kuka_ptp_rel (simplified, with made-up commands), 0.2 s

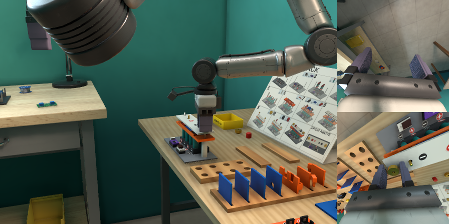R joints -33 -9 -2 116 -8 -83 162, 184 -183 113, 0 0 -100, 26 -96 0, 33. L joints 38 35 -43 117 56 -115 57, 442 193 394, 0 0 -100, 0 100 0, 94. Torso joints 584. Base. Camera 56 836 439, 22 -94 -26, -97 -23 -1

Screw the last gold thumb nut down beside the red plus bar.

R: PTP_REL {A1 -0.56, A2 0.42, A3 -0.34, A4 2.98, A5 0.20, A6 -2.44, A7 -1.64}
